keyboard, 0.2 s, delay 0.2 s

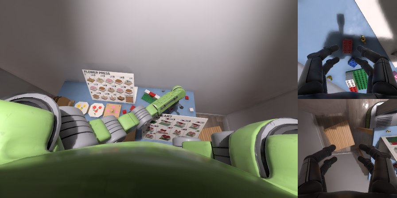R 590 638 -52, 0 100 -1, -99 0 17, 57, tips 18 -36 147, 18 37 146, -18 36 146, -18 -37 146. L 191 826 310, 0 100 0, -75 0 -66, 43, tips 18 30 147, 18 -29 146, -18 -29 146, -18 29 146. Base. Camera 1669, 0 91 42, 100 0 0

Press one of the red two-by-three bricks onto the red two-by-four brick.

L> z3 thumb 0 -1 0 index 0 1 0 middle 0 2 0 ring 0 -1 0
